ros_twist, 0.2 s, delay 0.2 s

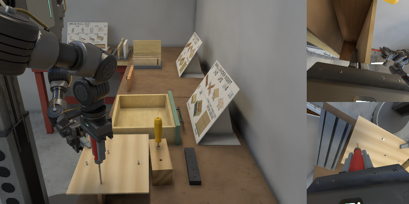R 387 -367 1005, 0 -1 -100, -64 77 -1, 27. L 301 -171 888, 68 -73 0, 0 0 100, 5. Base. Camera 560 -995 1469, -1 91 -42, 100 2 0

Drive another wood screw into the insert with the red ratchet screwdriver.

right_twist: {linear: {x: 0.000, y: -0.003, z: -0.001}, angular: {x: 0.02, y: -0.01, z: -0.04}}
right_gripper: {position: 0.000}
left_twist: {linear: {x: 0.000, y: 0.000, z: 0.000}, angular: {x: 0.00, y: 0.00, z: 0.00}}
left_gripper: {position: 0.000}
cmd_vel: {linear: {x: 0.000, y: 0.000}, angular: {z: 0.00}}
